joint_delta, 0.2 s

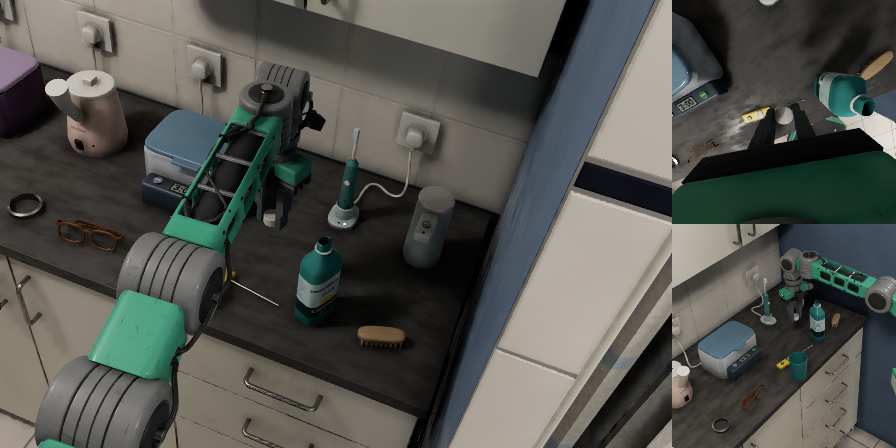R joints -49 62 1 28 -3 90 -159, 489 505 171, 0 -1 -100, 52 -85 0, 28. Torso joints 548. Camera 144 -296 1026, 36 61 -70, 91 -41 11

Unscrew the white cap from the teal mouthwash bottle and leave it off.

R498471557560518409483472
